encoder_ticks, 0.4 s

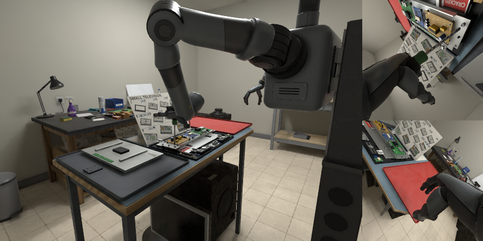R joints -43 97 16 82 -37 48 108, 447 -534 185, 0 0 -100, 86 51 0, 63, tips 16 7 123, 27 86 125, 6 86 125, -16 86 121. L joints 94 72 -136 123 -32 -58 48, 579 202 189, 88 44 -19, -40 89 23, 29, tips 17 6 124, 24 -40 68, 6 -39 65, -13 -38 59. Torso joints 735. Base. Camera -131 809 370, 67 -71 -22, -73 -69 -1
1554,3155,2233,2984,1631,2598,3271,63,16,7,123,27,86,125,6,86,125,-16,86,121,3119,2867,499,3443,1685,1390,2595,29,17,6,124,24,-40,68,6,-39,65,-13,-38,59,735,0,0,2048

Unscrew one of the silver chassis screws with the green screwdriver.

1555,3156,2231,2984,1632,2597,3270,62,17,8,123,27,85,125,6,87,125,-16,86,121,3011,2969,647,3364,1361,1656,2725,31,17,6,124,24,-41,66,6,-41,61,-13,-39,60,736,0,0,2048
